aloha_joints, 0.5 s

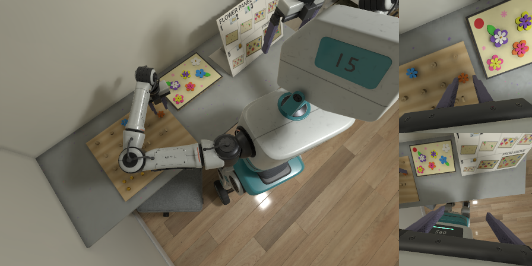R joints 140 25 -81 89 140 -115 81, 290 -93 373, 0 0 -100, 0 -100 0, 128. L joints 82 74 -70 108 -88 102 -142, 410 383 62, 1 0 -100, 5 -100 0, 44. Torso joints 382. Base. Camera -86 390 930, 33 -13 -94, -43 -90 -2
[1.430, 1.284, -1.229, 1.890, -1.544, 1.772, -2.485, 0.34, 2.443, 0.429, -1.409, 1.559, 2.442, -2.011, 1.407, 1.00, 0.382, 0.000, 0.000, 0.000]

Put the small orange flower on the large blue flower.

[1.407, 1.315, -1.237, 1.903, -1.551, 1.749, -2.505, 0.34, 2.444, 0.429, -1.409, 1.559, 2.441, -2.011, 1.407, 1.00, 0.382, 0.000, 0.000, 0.000]
